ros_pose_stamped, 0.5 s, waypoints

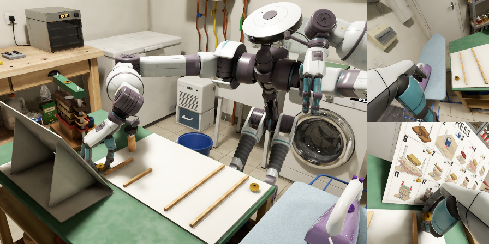R 878 -334 29, 0 0 -100, 78 -63 0, 23, tips 21 36 153, 34 79 155, 8 80 154. L 514 252 286, 0 0 -100, -94 -34 0, 119, tips 21 14 152, 30 -130 154, 6 -130 154. Camera 1583 394 684, -78 -44 -44, -50 87 3
right_pose: {position: {x: 0.8779, y: -0.3343, z: 0.0295}, orientation: {x: 0.902, y: 0.433, z: 0.000, w: 0.001}}
right_gripper: {position: 0.0231}
right_thumb: {thumb_x: 0.0212, thumb_y: 0.0359, thumb_z: 0.1527}
right_index: {index_x: 0.0340, index_y: 0.0789, index_z: 0.1545}
right_middle: {middle_x: 0.0085, middle_y: 0.0800, middle_z: 0.1538}
left_pose: {position: {x: 0.5143, y: 0.2515, z: 0.2857}, orientation: {x: 0.819, y: -0.574, z: 0.000, w: 0.001}}
left_gripper: {position: 0.1190}
left_thumb: {thumb_x: 0.0214, thumb_y: 0.0136, thumb_z: 0.1519}
left_index: {index_x: 0.0299, index_y: -0.1296, index_z: 0.1536}
left_middle: {middle_x: 0.0058, middle_y: -0.1301, middle_z: 0.1545}

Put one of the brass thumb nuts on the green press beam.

right_pose: {position: {x: 0.8757, y: -0.3376, z: 0.0564}, orientation: {x: 0.901, y: 0.435, z: 0.000, w: 0.000}}
right_gripper: {position: 0.0069}
right_thumb: {thumb_x: 0.0227, thumb_y: 0.0493, thumb_z: 0.1492}
right_index: {index_x: 0.0328, index_y: 0.0709, index_z: 0.1524}
right_middle: {middle_x: 0.0084, middle_y: 0.0738, middle_z: 0.1516}
left_pose: {position: {x: 0.5143, y: 0.2516, z: 0.2858}, orientation: {x: 0.819, y: -0.574, z: 0.000, w: 0.001}}
